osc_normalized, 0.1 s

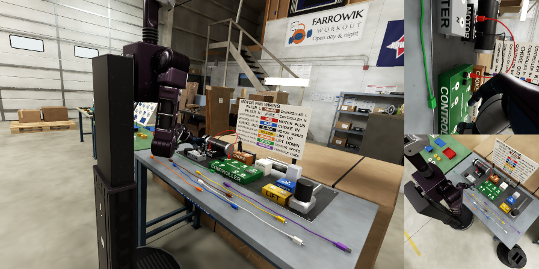R 349 -68 106, 25 -72 -65, 95 33 0, 17, tips 12 19 104, 13 60 106, 6 36 62, -8 34 55, -18 33 50. Base. Camera -330 -817 463, 63 74 -24, 77 -64 8

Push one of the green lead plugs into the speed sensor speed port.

[0.025, -0.063, -0.093, 0.000, -0.001, 0.021, -0.02, 0.000, 0.000, 0.000, 0.000, 0.000, 0.000, 0.000, 0.000, 0.000, 0.000, 0.000, 0.000, 0.000, 0.000, 0.000, 0.000, 0.000, 0.000]
